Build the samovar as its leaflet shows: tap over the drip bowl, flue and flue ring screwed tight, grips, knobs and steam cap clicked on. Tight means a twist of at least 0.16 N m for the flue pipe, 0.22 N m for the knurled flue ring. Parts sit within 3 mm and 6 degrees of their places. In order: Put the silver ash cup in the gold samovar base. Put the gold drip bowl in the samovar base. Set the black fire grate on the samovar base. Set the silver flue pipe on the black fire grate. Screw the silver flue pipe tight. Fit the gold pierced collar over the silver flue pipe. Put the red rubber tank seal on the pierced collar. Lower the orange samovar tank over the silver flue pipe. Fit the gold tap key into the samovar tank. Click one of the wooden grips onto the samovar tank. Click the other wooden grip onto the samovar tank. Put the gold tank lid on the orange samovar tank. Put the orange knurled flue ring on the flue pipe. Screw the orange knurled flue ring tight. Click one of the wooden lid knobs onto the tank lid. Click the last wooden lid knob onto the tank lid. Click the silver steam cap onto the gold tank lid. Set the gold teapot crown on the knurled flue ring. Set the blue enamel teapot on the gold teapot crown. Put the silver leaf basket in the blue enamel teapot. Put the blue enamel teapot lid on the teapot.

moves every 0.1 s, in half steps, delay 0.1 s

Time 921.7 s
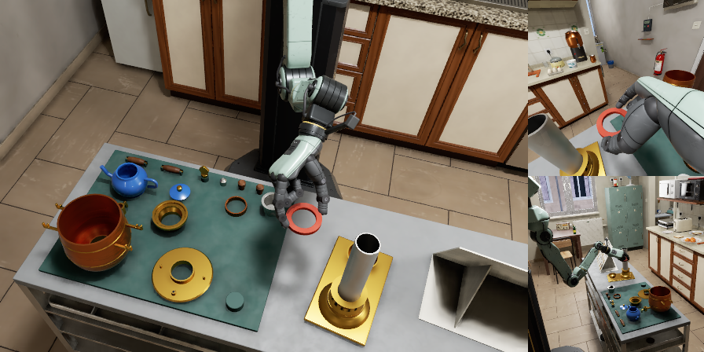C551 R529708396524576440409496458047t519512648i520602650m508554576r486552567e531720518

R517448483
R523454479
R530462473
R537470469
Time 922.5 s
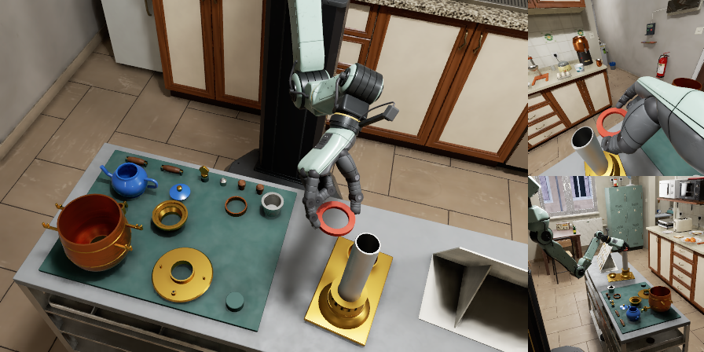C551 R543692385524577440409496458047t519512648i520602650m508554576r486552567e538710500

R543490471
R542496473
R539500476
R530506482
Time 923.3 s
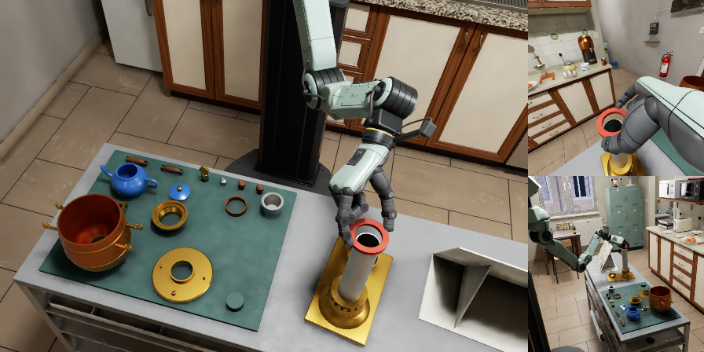C551 R557693375524577440409496458047t519512648i520602650m508554576r486552567e546704493

R501510498
hold
R499502502
R499500502
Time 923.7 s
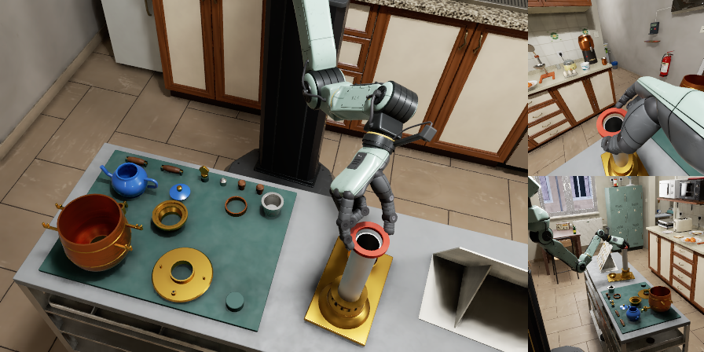C551 R558694375524577440409496458047t519512648i520602650m508554576r486552567e546704493

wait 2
R500500500
R501502498
R501504498
R500504500
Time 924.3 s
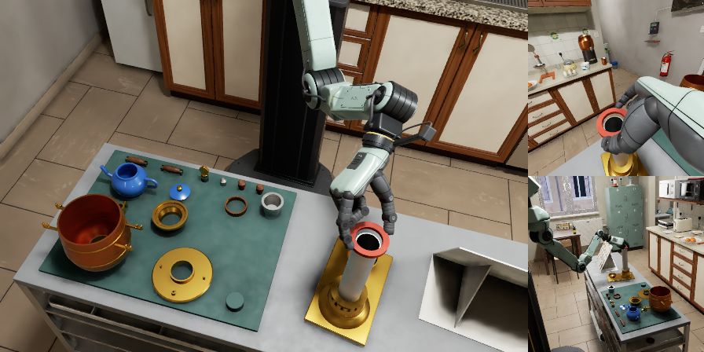C551 R558695375524577440409496458047t519512648i520602650m508554576r486552567e546704493

R500504500
R501502498
hold
R500500500
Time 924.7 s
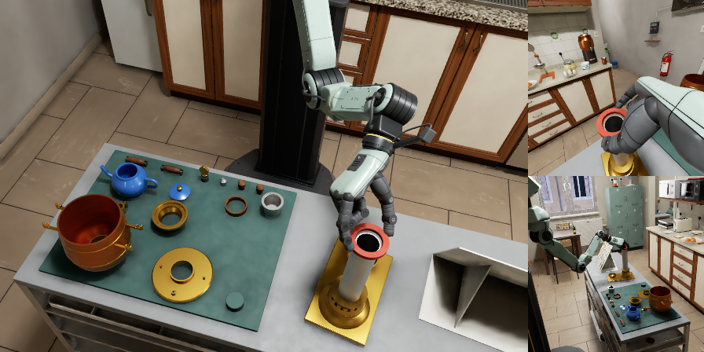C551 R558696375524577440409496458047t519512648i520602650m508554576r486552567e546704494

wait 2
R500502500
R500504500
R500506500
R498506499
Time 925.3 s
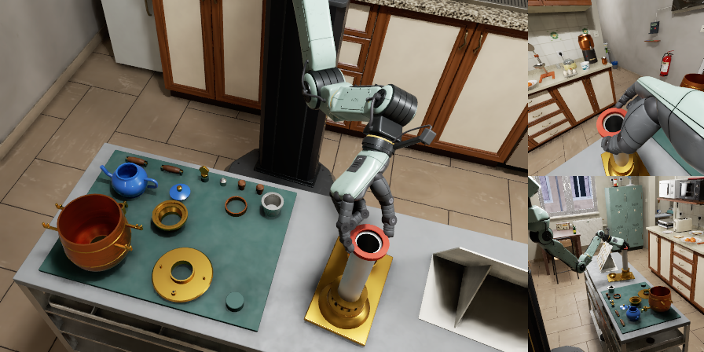C551 R558696375524577440409496458047t519512648i520602650m508554576r486552567e546705494

R497506501
R497508501
R500508500
R502508501
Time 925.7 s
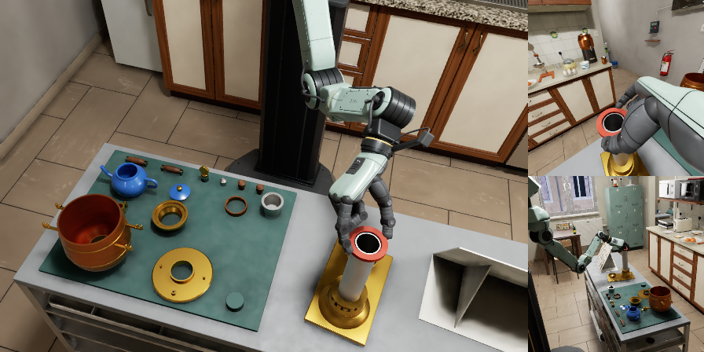C551 R558698375524577440409496458048t519511648i520602650m508554576r486552567e546705494

hold
R500502500
R498502499498500499500
R498504499496500499500
